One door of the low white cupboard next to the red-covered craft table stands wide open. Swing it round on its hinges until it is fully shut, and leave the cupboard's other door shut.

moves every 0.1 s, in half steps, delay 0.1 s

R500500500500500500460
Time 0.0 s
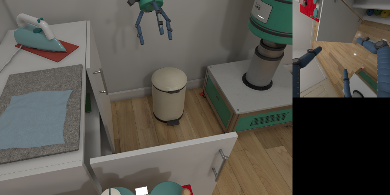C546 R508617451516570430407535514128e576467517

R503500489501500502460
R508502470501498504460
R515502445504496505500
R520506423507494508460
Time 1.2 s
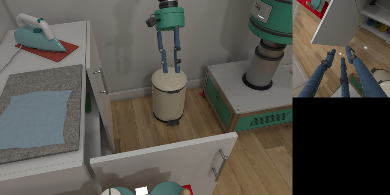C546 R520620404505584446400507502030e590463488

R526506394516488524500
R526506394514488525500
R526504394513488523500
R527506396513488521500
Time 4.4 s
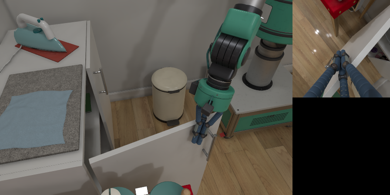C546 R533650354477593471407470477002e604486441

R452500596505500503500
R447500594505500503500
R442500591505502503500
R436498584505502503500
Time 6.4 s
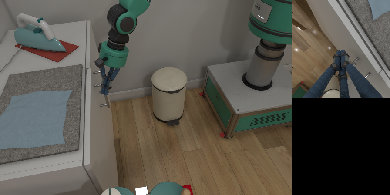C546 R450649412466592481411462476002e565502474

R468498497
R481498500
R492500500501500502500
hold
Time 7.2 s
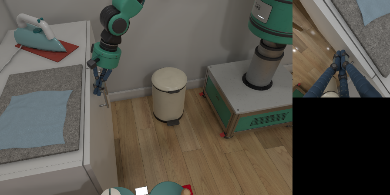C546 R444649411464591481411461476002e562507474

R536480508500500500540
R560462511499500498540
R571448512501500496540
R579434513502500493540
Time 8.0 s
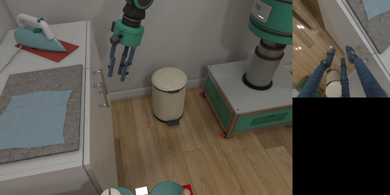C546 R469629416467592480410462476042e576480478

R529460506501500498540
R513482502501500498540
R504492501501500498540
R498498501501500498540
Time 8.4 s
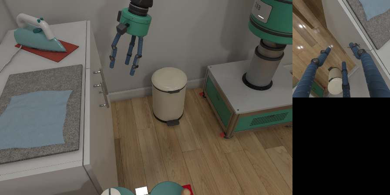C546 R474622417468593481410464476082e582471480

R500500500500500500540
R500500500500500500528
hold
hold
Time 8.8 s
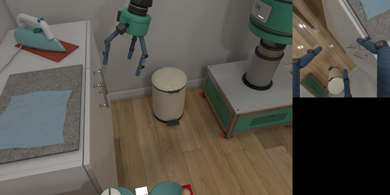C546 R474622417468593481410464476128e582471480

hold
R500498500
hold
hold
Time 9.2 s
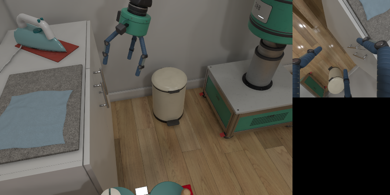C546 R474622417468593481410464476128e582471480

hold
hold
hold
hold
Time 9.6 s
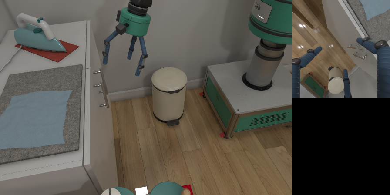C546 R474622417468593481410464476128e582471480

done
